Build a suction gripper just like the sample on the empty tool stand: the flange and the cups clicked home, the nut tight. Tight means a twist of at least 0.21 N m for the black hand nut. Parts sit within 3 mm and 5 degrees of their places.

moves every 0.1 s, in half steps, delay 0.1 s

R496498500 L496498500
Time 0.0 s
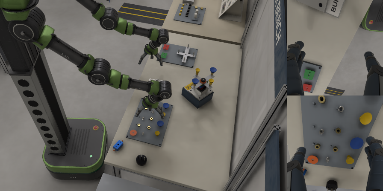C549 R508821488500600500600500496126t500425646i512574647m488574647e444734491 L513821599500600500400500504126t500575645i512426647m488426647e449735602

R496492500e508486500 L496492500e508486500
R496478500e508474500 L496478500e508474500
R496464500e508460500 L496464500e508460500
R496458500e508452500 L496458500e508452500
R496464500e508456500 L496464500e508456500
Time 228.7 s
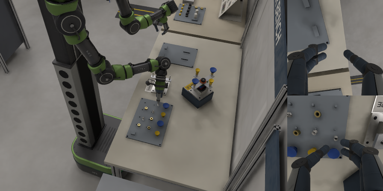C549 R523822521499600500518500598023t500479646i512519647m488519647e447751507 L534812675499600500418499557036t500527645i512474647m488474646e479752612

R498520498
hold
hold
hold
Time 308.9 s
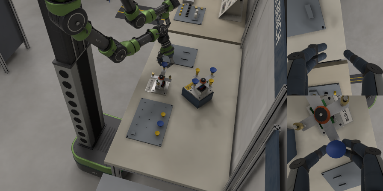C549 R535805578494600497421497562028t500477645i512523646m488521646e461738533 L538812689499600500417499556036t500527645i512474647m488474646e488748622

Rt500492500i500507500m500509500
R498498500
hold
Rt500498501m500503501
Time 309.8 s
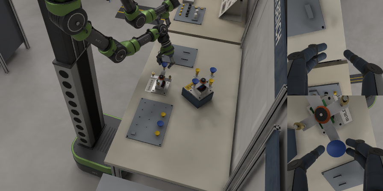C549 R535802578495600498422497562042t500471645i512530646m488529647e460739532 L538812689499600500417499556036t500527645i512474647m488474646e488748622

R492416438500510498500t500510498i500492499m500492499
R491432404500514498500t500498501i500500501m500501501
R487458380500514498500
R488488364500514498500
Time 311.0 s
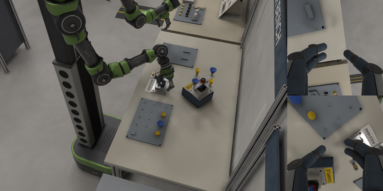C549 R531802524497600500437498578040t500471645i512528647m488528647e443752506 L538812689500600500417499556036t500527645i512474647m488474646e488748622

R487576384498514496500
R489576400498512496500
R490576416498512498500
R494566440500510498500
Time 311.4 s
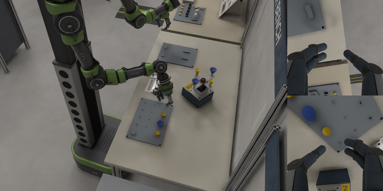C549 R530815506499600500443499582040t500471645i512528647m488528647e437754500 L538812689500600500417499556036t500527645i512474647m488474646e488748622

R493558460500508498500
R495544478
R496530490
R496516496
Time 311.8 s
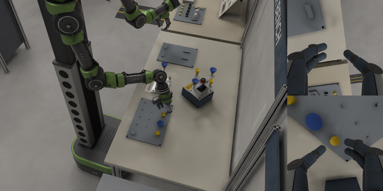C549 R529824500499600501447499585040t500471645i512528647m488528647e436754499 L538812689499600500417499556036t500527645i512474647m488474646e488748622

hold
hold
hold
hold
R498506500500490500500
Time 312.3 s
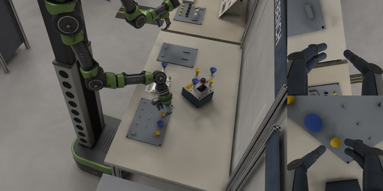C549 R529825500500600500447500585040t500471645i512528647m488528647e436754499 L538812689499600500417499556036t500527645i512474647m488474646e488748622

R498512500500482500500
R498520500500482500500
R498524500
R498526500
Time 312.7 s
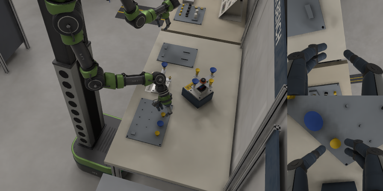C549 R529827500499600500440500580040t500471645i512528647m488528647e435754499 L538812689499600500417499556036t500527645i512474647m488474646e488748622

R498526498
R498524498
R498518498
R498514500
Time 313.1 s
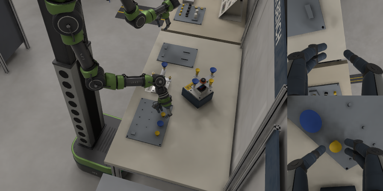C549 R529832500499600500440499580040t500471645i512528647m488528647e436754499 L538812689499600500417499556036t500527645i512474647m488474646e488748622

R498508500
hold
hold
hold
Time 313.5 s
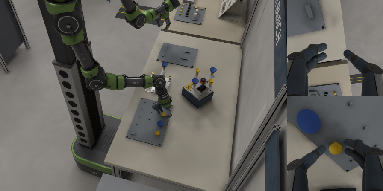C549 R529833500500600500440500580040t500471645i512528647m488528647e437754499 L538812689499600500417499556036t500527645i512474647m488474646e488748622

Rt500505500i500495500m500494500
hold
Ri500495500m500494500
Rt500505500i500495500m500494500
Rt500505500i500495500m500494500
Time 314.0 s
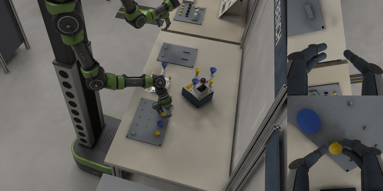C549 R529833500500600500440500580030t500476645i512523647m488522647e437754499 L538812689499600500417499556036t500527645i512474647m488474646e488748622

Ri500495500m500494500
Rt500505500i500495500m500494500
Rt500505500i500495500m500494499
Rt500501500i500499500m500498499
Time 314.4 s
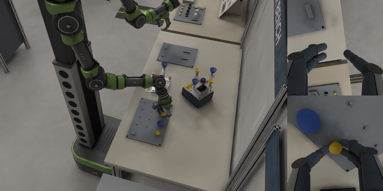C549 R529833500500600500440500580019t500481646i512518647m488516647e437754499 L538812689499600500417499556036t500527645i512474647m488474646e488748622

Rt500507497i500494497m500494497
Rt500514494i500489495m500489495
Rt500519491i500485494m500485494
hold
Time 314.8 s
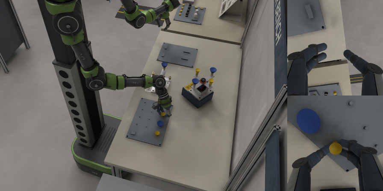C549 R529833500500600500440500580015t500483644i512516646m488514646e437754499 L538812689499600500417499556036t500527645i512474647m488474646e488748622

Rt500516493
Rt500514494
hold
hold
